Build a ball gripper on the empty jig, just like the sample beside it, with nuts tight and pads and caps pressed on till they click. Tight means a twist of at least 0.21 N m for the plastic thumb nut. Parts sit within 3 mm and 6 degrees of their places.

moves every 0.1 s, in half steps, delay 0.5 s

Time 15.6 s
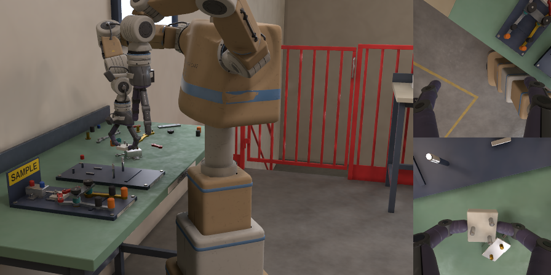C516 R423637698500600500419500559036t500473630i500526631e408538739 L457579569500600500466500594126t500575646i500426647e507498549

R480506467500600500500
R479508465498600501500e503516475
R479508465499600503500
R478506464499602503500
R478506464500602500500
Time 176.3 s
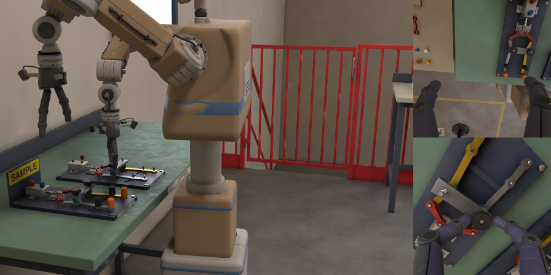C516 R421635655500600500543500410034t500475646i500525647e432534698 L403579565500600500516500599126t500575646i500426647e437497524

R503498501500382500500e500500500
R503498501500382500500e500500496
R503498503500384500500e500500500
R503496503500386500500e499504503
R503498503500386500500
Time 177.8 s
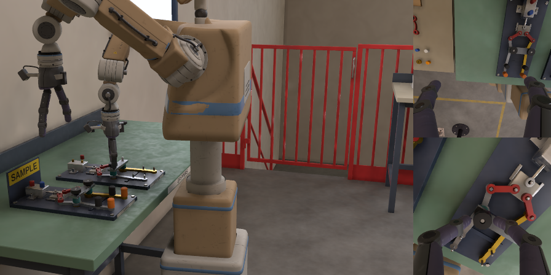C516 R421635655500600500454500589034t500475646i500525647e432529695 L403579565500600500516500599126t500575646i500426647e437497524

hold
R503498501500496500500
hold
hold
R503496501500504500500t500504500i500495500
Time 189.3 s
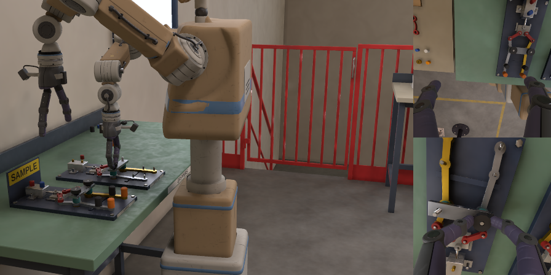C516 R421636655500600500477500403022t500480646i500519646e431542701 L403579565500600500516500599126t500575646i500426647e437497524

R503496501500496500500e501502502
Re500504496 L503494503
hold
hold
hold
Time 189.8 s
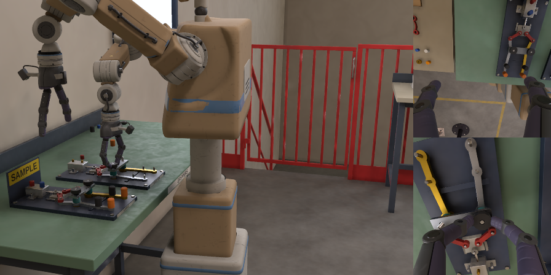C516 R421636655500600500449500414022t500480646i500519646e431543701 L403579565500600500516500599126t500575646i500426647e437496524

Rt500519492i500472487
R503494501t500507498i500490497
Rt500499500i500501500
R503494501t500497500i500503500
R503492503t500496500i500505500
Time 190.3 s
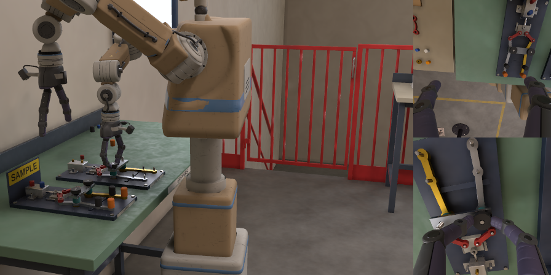C516 R421636655500600501452501412022t500480646i500519646e432543701 L403579565500600500516500599126t500575646i500426647e437495524

R503490503t500488499i500513499
R503478503i500511500e497480499
R503464501t500493500i500507500e497460497
R503458501e502454495
R503464501e501460497
R503480503e501482502
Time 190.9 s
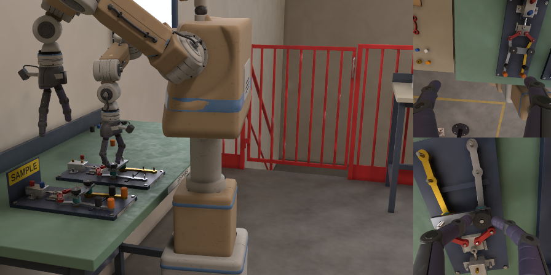C516 R421634655500600501452500412035t500474646i500525647e431542701 L403579565500600500516500599126t500575646i500426647e437495524

Re500496500
hold
hold
hold
B499496502
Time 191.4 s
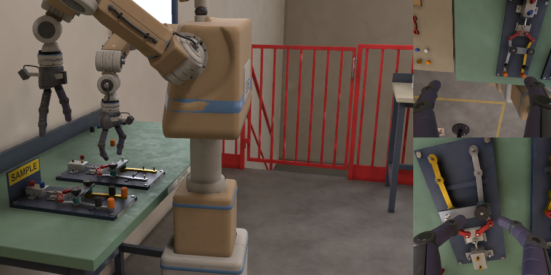C516 R421627655500600501452500412049t500467646i500532647e432533701 L403579565500600500516500599126t500575646i500426647e437496524

B496489506
L504496505 B493480511
B491471515
B489463519
B486456524
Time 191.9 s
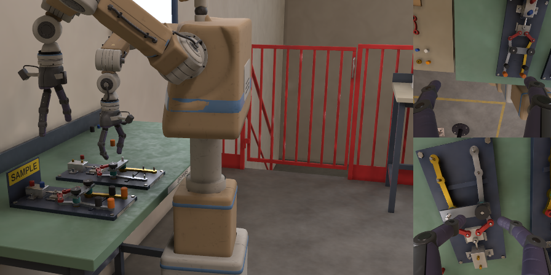C516 R421627655500600501452501412049t500467646i500532647e432533701 L404579565500600500515500599126t500575646i500426647e437496524

B484450527
B483445529
B482439532
B481435535
B480432536
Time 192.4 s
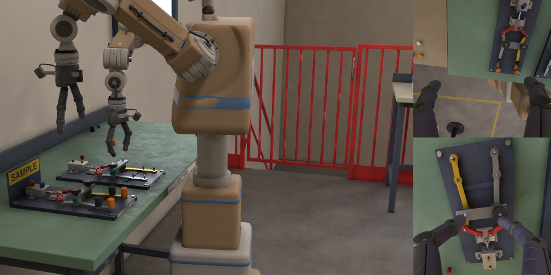C516 R426627664500600501456500410049t500467646i500532647e434533710 L413579574500600500511500599126t500575646i500426647e447495533

B480432536
B479431537
B480435535
B481437533
B482441531
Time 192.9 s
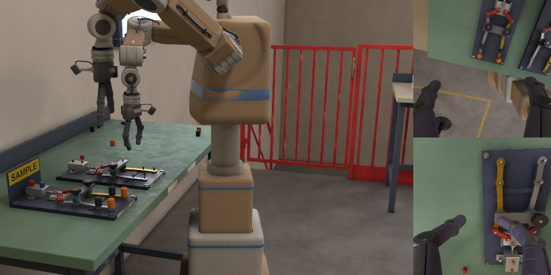C516 R436627687500600501468500405049t500467646i500532647e439533734 L435579595500600500498500600126t500575646i500426647e475496561

B483445529
B485450526
B487457523
B489465519
B491472515
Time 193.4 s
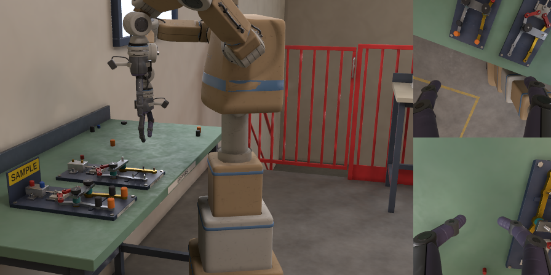C516 R443627708500600501479501402049t500467646i500532647e441533753 L452579617500600500487500599126t500575646i500426647e494496584

B494481510
B496490506
hold
hold
hold
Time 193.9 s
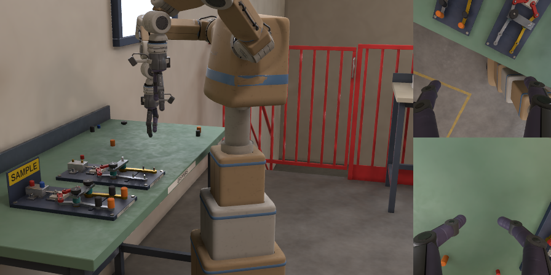C516 R447627725500600500487500401049t500467646i500532647e440533770 L463579635500600500479500598126t500575646i500426647e508496607

hold
hold
R495498519500492500500
R488498538500482500500
R475498569500468500500
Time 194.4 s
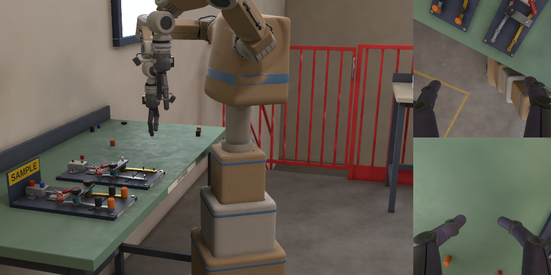C516 R448627727500600501488501401049t500467646i500532647e440533774 L465579637500600500477500597126t500575646i500426647e512496612

R465498597500454500500
R456504618499442498500
R453508630499436498500e490484615
R452512633500434500500
R452516629500434500500
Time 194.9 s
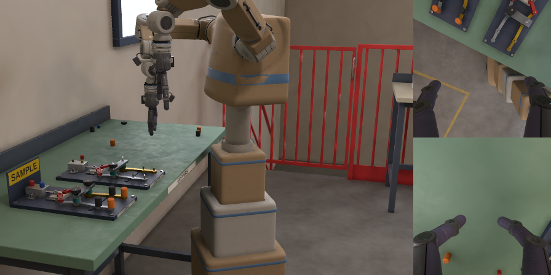C516 R446627731500600501497501400049t500467646i500532647e439533777 L465579637500600500477500597126t500575646i500426647e512496612

R451518631500434500500
R452518629500436500500e523516607
R452518633501434502500e531530606
R451518631501434502500e535526594
R450516629501434502500e535524574
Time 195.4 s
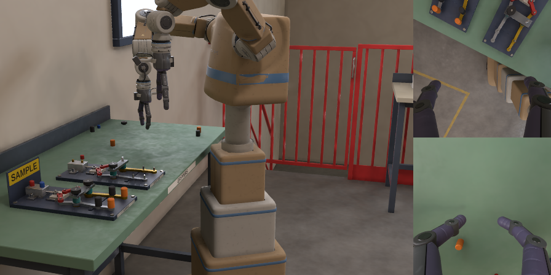C516 R432630765500600500552500415049t500467646i500532647e436529810 L465579637500600500477500597126t500575646i500426647e512496611

R450518629501432502500e533518564
R451518631503432501500e527522549
R452516629501434502500e524522536
R452518629501434502500e516526522
R451518627502434504500e503526507
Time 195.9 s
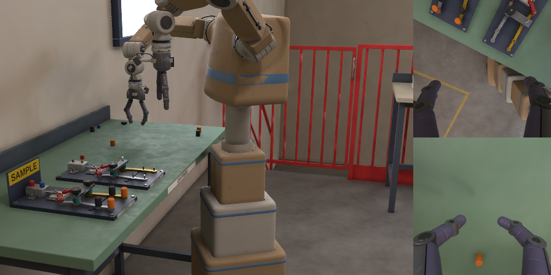C516 R419635798500600499590499456049t500467646i500532647e444534836 L465579638500600500477500597126t500575646i500426647e512496612

R453516621502436504500e494528492
R459516608501442502500e482536473
R469512580503456501500e481536465
R480506545503472503500e481528471
R491500519
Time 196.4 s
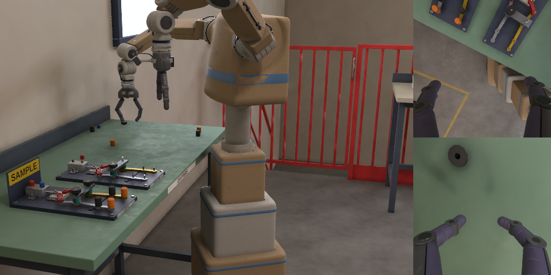C516 R407640832501600499599499513049t500467646i500532647e450540845 L465579638500600500477500597126t500575646i500426647e512496612

R499498503501496502500
hold
R503496497
R501496497t500505500i500495500 Le500510504
R500502489
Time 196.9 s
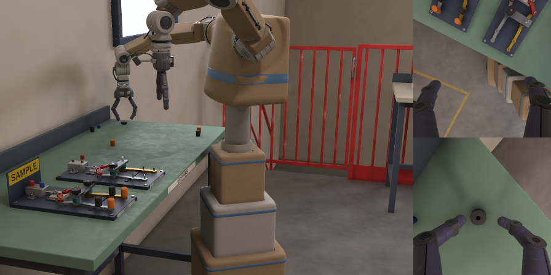C516 R399644850500600499590500544049t500467646i500532647e447546840 L465579638500600500477500597126t500575646i500426647e512496612

R499508483t500505500i500495500
R498512486t500505500i500495500
R502520495t500506500i500495500
R504514498t500505500i500495500
Rt500505500i500495500
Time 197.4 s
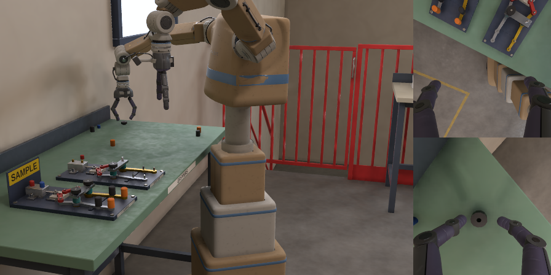C516 R399644850500600500590500545045t500469646i500530647e447547840 L465579638500600500477500597126t500575646i500426647e512496612

R504496498501500502500t500505500i500495500
Rt500506500i500495500
Rt500503499i500496499
Rt500504498i500493497
Ri500492497
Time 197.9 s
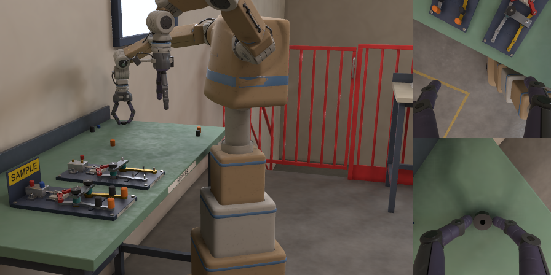C516 R398648848500600499590500545028t500478646i500522647e446550838 L465579638500600500477500597126t500575646i500426647e512497612

Rt500506498i500491497
Ri500492498
hold
R505494496
hold
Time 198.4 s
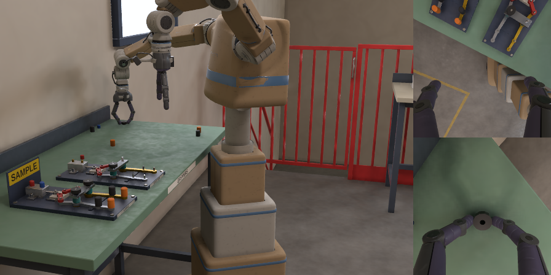C516 R398648848500600500590500545025t500479646i500521647e446550838 L465579638500600500477500597126t500575646i500426647e512497612

hold
hold
R509476496
R517456495
R538438488
R560434483
